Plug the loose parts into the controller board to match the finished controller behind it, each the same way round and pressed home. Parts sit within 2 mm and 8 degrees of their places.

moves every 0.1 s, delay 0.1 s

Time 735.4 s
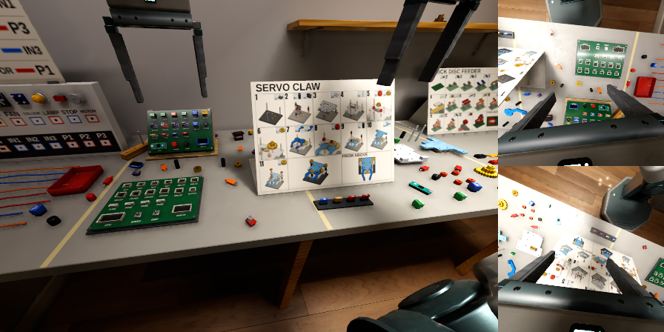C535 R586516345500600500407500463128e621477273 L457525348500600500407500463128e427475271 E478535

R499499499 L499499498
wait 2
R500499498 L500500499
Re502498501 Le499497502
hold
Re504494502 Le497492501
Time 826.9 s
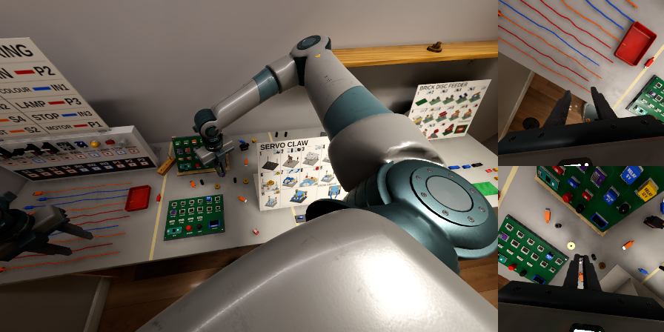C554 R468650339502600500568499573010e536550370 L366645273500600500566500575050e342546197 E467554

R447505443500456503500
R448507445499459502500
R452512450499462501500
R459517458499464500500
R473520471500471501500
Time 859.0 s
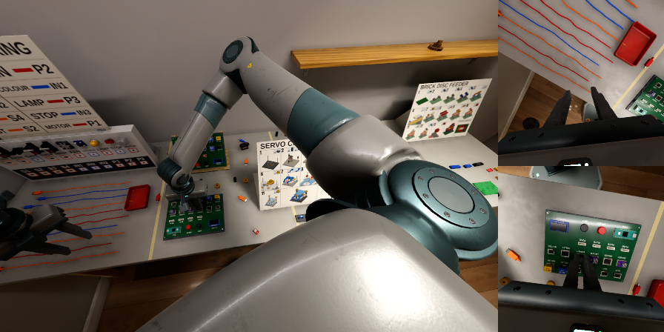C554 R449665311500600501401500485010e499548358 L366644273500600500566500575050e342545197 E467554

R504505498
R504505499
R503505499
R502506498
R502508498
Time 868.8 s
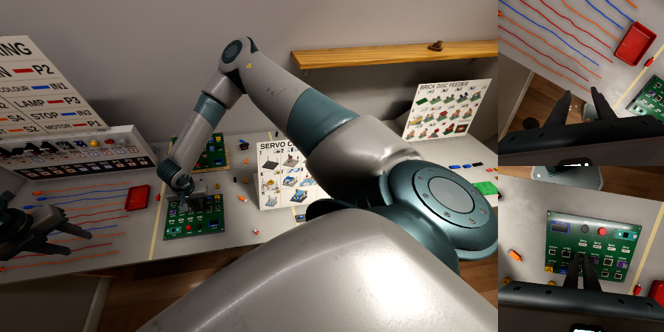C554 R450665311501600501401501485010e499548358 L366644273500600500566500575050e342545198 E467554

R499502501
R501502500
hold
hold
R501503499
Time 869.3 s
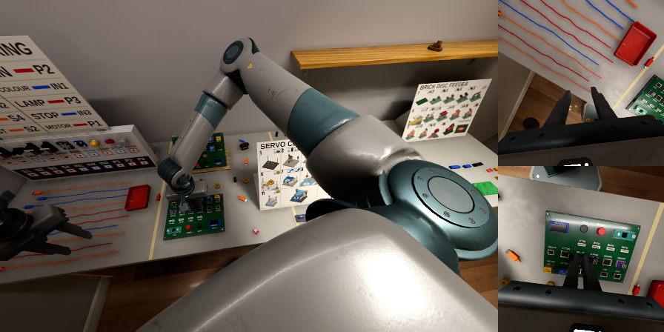C554 R449666311500600500401500485010e499549358 L366644273500600500566500575050e342545198 E467554

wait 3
R502503500
hold
R502504500
R502505500
R502506500
R502507500
R502508500
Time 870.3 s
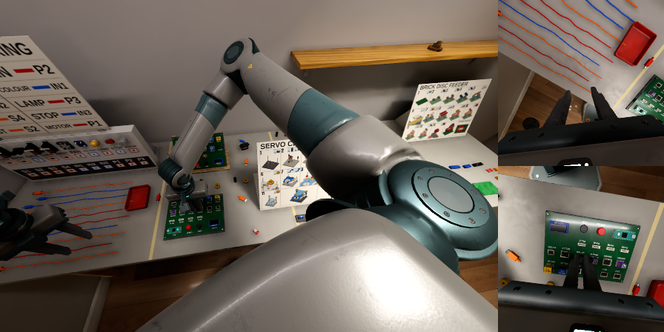C554 R449666311500600500401500485010e500549359 L366644273500600500566500575050e342545198 E467554

hold
R502509500499500500500
R502510500
hold
R502508500500500499500
R502506500
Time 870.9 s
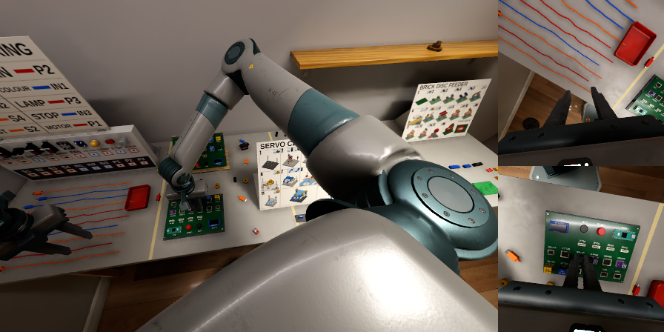C554 R449666311500600499401500485010e500549359 L366644273500600500566500575050e342545198 E467554

R502504500
R502503500
R502502500
hold
hold
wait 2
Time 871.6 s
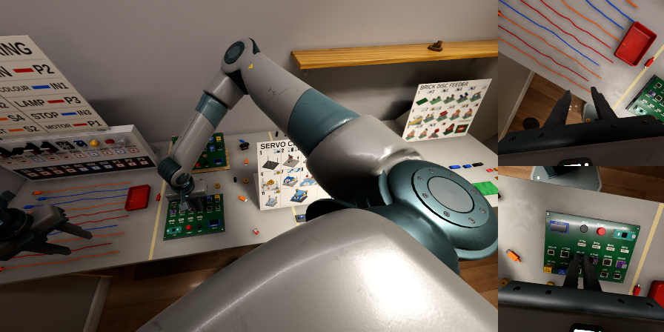C554 R449666311501600499401501485010e500549358 L366644273500600500566500575050e342545198 E467554

R503502500
R502502499
hold
R501503500
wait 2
R501502501
R502502501
hold
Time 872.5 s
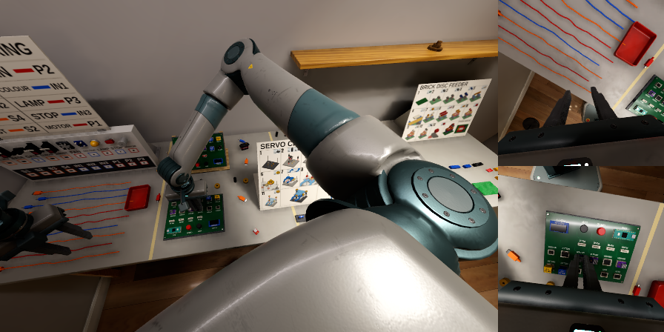C554 R449666311501600499401501485010e500549358 L366644273500600500566500575050e342545198 E467554

R503502502
R503502501
R503502500
R504503500
hold
R503502499
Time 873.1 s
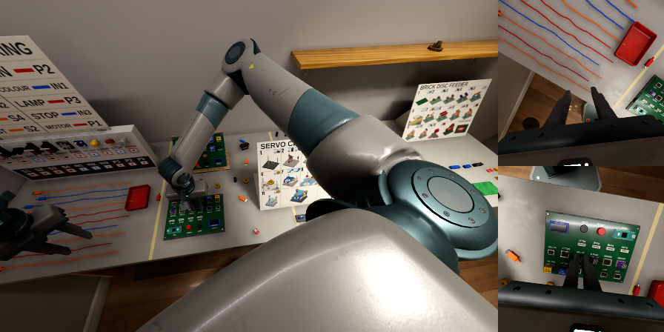C554 R449666311500600499401500485010e501549359 L366644273500600500566500575050e342545198 E467554

R503502498
hold
R502503498
hold
R501502497
R500502498
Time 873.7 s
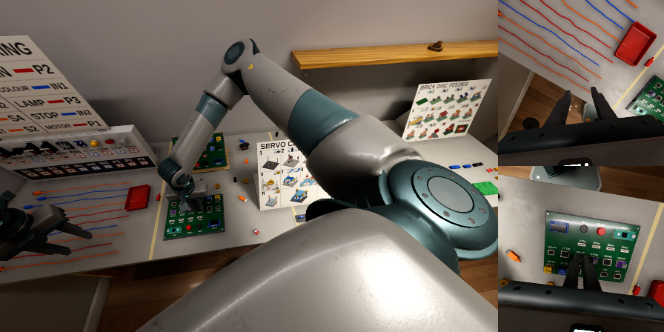C554 R449666311501600500401501485010e500549358 L366644273500600500566500575050e342545198 E467554

hold
R500503499
R499502499
R499502500
R499502501
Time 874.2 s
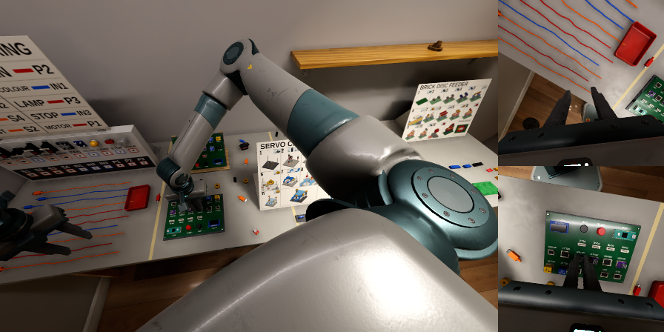C554 R449666311502600499401502485010e499549358 L366644273500600500566500575050e342545198 E467554

hold
R499502502
R500502503
R501502503
hold
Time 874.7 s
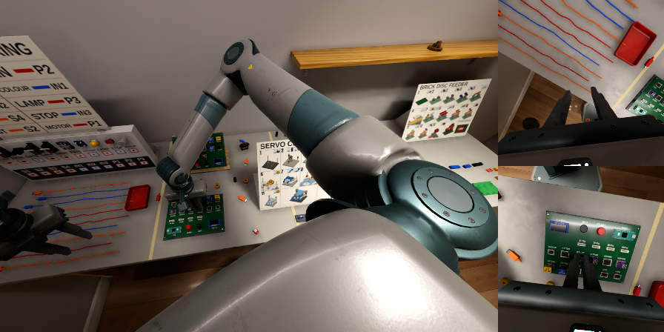C554 R449666311502600499401501485010e500550359 L366644273500600500566500575050e342545198 E467554

R502502503
R503502503
hold
R504502502
R505502500
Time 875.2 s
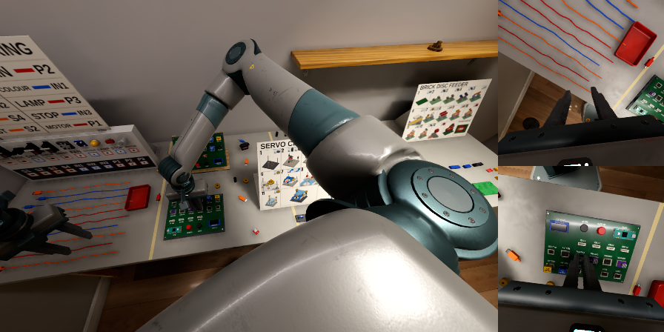C554 R449666312501600498401500485010e501550359 L366644273500600500566500575050e342545198 E467554

hold
R505502499
R506502498
R506502496
R505503496
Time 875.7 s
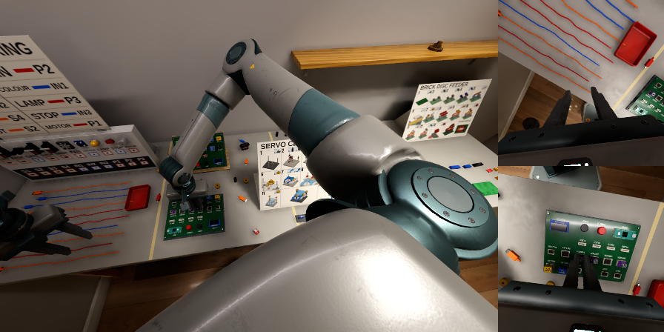C554 R450666311500600499401500485010e501549359 L366644273500600500566500575050e343545198 E467554

R505503495
R505503494
R505502492
R504503492
R503503494
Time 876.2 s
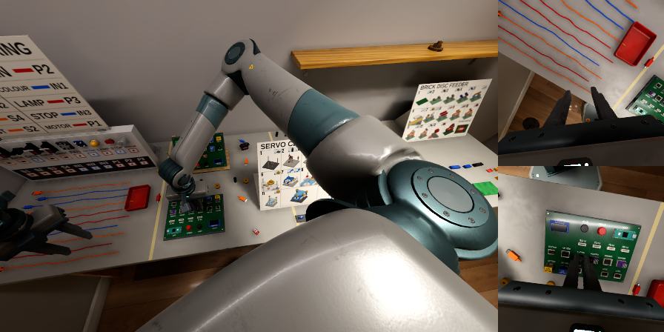C554 R450666310500600500401500485010e500549358 L366644273500600500566500575050e342545197 E467554

R502503496
R501502498498499500500
R501502499
R501502500
R501502501
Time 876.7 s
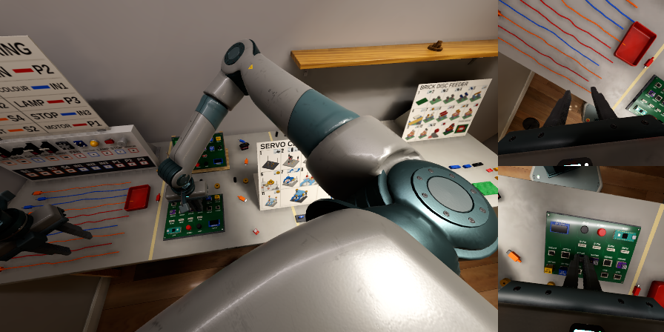C554 R450666311501600499401500485010e500550358 L366644273500600500566500575050e342545197 E467554

R500502501500500500500
R500502500
hold
R499503500
R498502501
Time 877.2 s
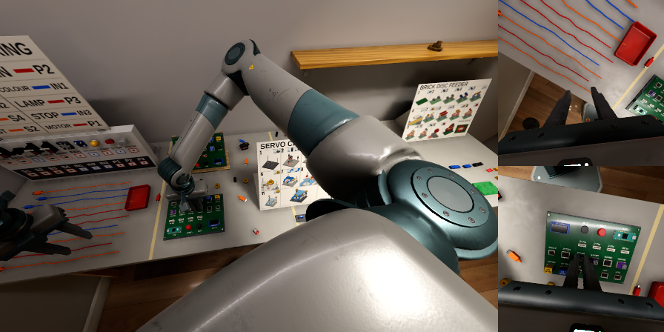C554 R449666311501600499401501485010e500550359 L366644273500600500566500575050e342545198 E467554

R497502502
hold
R497502502
R498502502
R498502503
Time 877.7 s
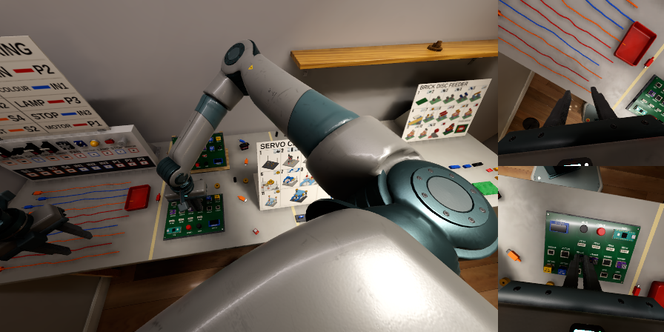C554 R449666311502600499401501485010e500550359 L366644273500600500566500575050e342545198 E467554

R498502504
R498501505
R498502506
R500502504501501501500
R502502502500500500500
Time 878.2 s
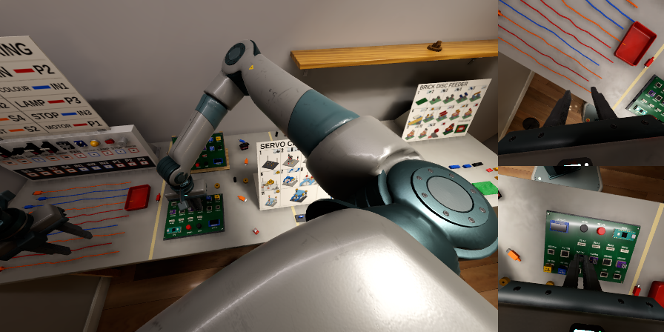C554 R449666312502600498401501485010e500550359 L366644273500600500566500575050e342545198 E467554

R502503500499500499500
hold
R502504499499500499500
R503505499
hold
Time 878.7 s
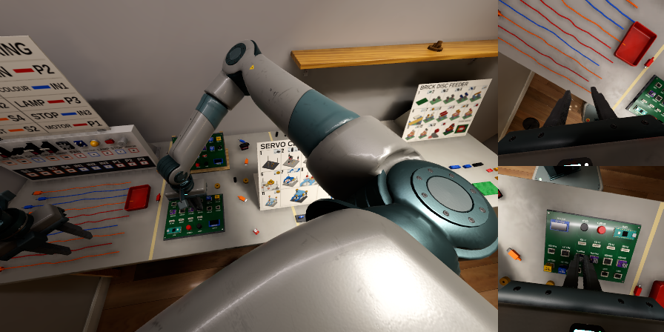C554 R449666312503600498401502485010e501551359 L366644273500600500566500575050e342545198 E467554

R503504498
R503505498
R502507499499500499500
R502508499499500499500
R502509499
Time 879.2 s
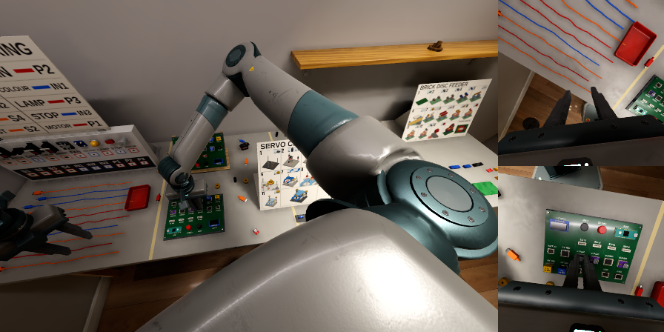C554 R449667312503600498401503485010e501551359 L366644273500600500566500575050e342545198 E467554

R503510499500500500500
hold
R503510499501500500500
hold
R503509500
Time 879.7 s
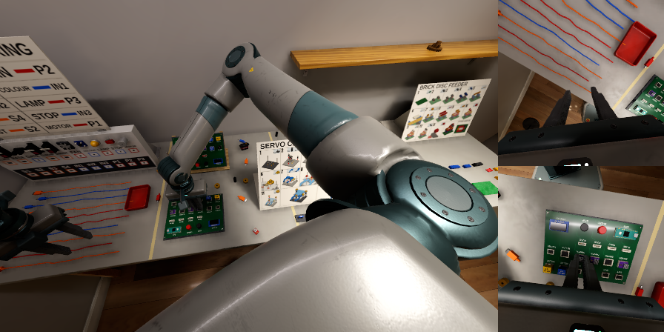C554 R449667312503600498401502485010e500551359 L366644273500600500566500575050e342545198 E467554

R503510500500501499500
R501500500500500500500
hold
hold
hold
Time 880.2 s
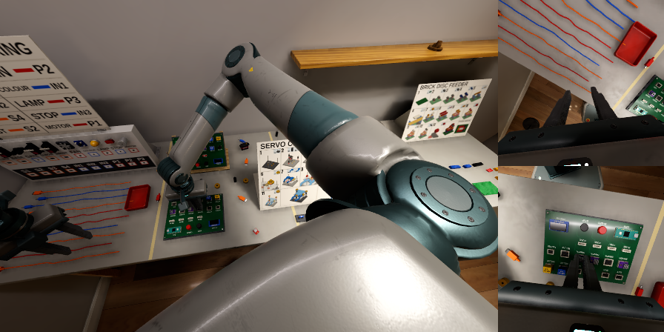C554 R449667312503600499401502485010e500551358 L366644273500600500566500575050e342545198 E467554

hold
R501499500
R501498500
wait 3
R501499500500500500510
R501499500500500500507
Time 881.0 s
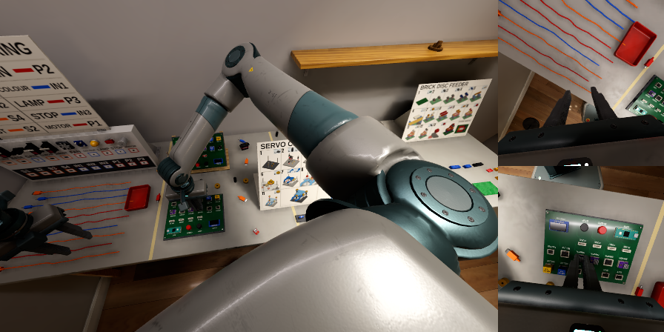C554 R449667312502600499401502485010e500551358 L366644273500600500566500575050e342545197 E467554

R501500500
hold
hold
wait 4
R501492500
R502483501
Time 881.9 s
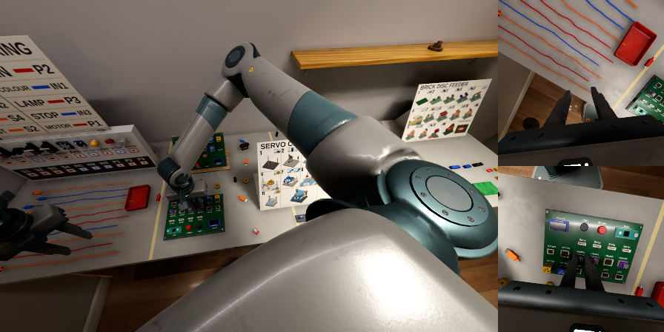C554 R449667312503600499401502485017e501551358 L366644273500600500566500575050e342545198 E467554

R506472507498498501500
R515465515495496501503
R529465530491496502500e557477522
R542470542488497502500e576482525 L502499500
R552477551487498501500e589490524
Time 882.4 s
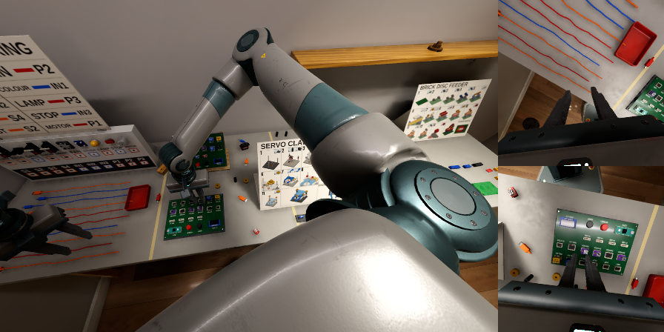C554 R455655318501600492402500482020e518542366 L366644273500600500566500575050e343545198 E467554

R556482554487498501500e591496518
R558485555490496500500e585499511
R558486555494494500504e574497504
R558487553498492500500e565496499
R558489551501490499500e558494496
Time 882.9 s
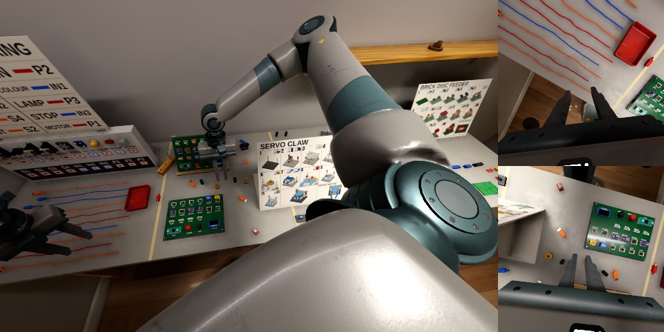C554 R478647342501597477403495476024e554539370 L366644273500600500566500575050e342545197 E467554

R559490549503489499500e557499494
R561491548505487499503e556507492
R565492547507486499500
R570494545509485499500
R574495540511484500500e567507478
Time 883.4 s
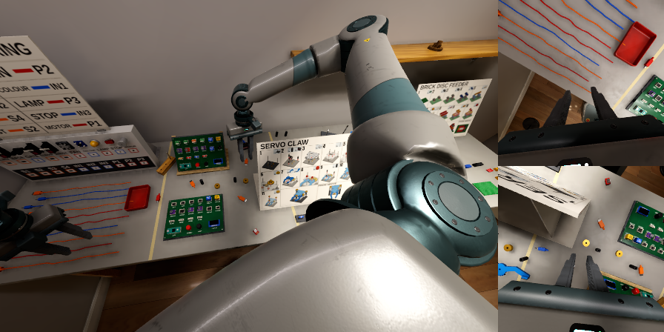C554 R504644363504598483409497459027e581541365 L366645273500600500566500575050e342545197 E467554

R577497536512483500503e571512472
R577500531512483501500e573512466
R577503529511484502500
R573506527509484503500
R569509527508485503500
